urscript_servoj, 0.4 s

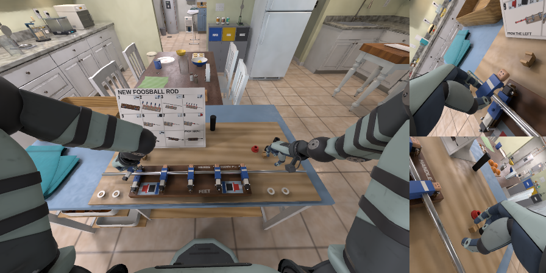R joints 151 5 -33 128 -39 2 -42, 441 -290 933, -1 0 -100, 94 35 -1, 22, tips 12 15 104, 12 63 105, 5 36 62, -8 34 55. L joints 141 14 30 126 68 -11 71, 417 285 924, 0 1 -100, -23 -97 -1, 9, tips 13 -25 104, 13 -55 105, 5 -38 53, -9 -36 47. Torso joints 680. Base. Camera 133 -4 1412, 68 -1 -74, -2 -100 0
servoj([2.6332, 0.0883, -0.5797, 2.2313, -0.6741, 0.0435, -0.7257]) # right
rq_move(187) # right
set_thumb([0.012, 0.015, 0.104]) # right
set_index([0.012, 0.063, 0.105]) # right
set_middle([0.005, 0.036, 0.062]) # right
set_ring([-0.008, 0.034, 0.055]) # right
servoj([2.4639, 0.2514, 0.5190, 2.1924, 1.1950, -0.1937, 1.2314]) # left
rq_move(227) # left
set_thumb([0.013, -0.025, 0.104]) # left
set_index([0.013, -0.055, 0.105]) # left
set_middle([0.005, -0.038, 0.053]) # left
set_ring([-0.009, -0.036, 0.047]) # left
set_torso([0.680])
set_base([0.000, 0.000, 0.0000])

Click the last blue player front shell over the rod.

servoj([2.6324, 0.0900, -0.5800, 2.2317, -0.6750, 0.0443, -0.7277]) # right
rq_move(186) # right
set_index([0.012, 0.064, 0.105]) # right
set_middle([0.005, 0.036, 0.061]) # right
servoj([2.4127, 0.1779, 0.5268, 2.1487, 1.1924, -0.3451, 1.4452]) # left
rq_move(255) # left
set_thumb([0.017, -0.054, 0.091]) # left
set_index([0.018, -0.026, 0.092]) # left
set_base([0.000, 0.000, -0.0001])
